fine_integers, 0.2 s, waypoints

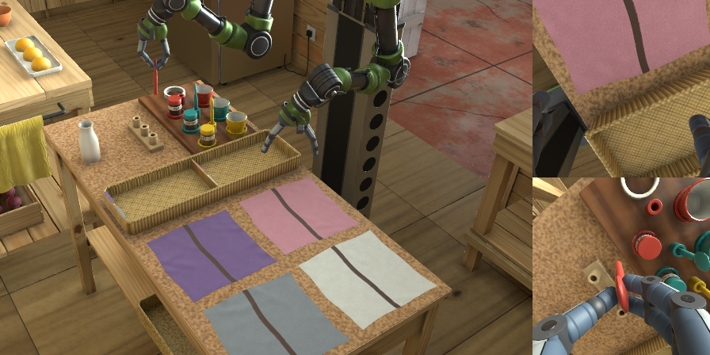R 506 -285 222, 1 0 -100, -87 50 -1, 2, tips 0 -10 145, 12 9 147, -12 10 146. L 338 222 126, 5 -1 -100, 86 -51 5, 126, tips 0 75 145, 12 -74 147, -12 -74 147. Base. Camera 1288 1381 1183, -47 -63 -61, -82 58 3
50576,-28459,22217,-15714,27096,-66,201,0,-968,14485,1152,907,14704,-1152,980,14644,33794,22195,12561,26944,15438,634,12610,0,7519,14543,1152,-7407,14654,-1151,-7407,14654,0,0,0

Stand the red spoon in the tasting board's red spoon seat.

46980,-30342,22034,-14223,28042,-76,0,0,-240,14204,1152,156,14407,-1152,481,14458,33810,22220,12553,26944,15438,635,12610,0,7519,14542,1151,-7410,14652,-1152,-7410,14652,10,-14,-2
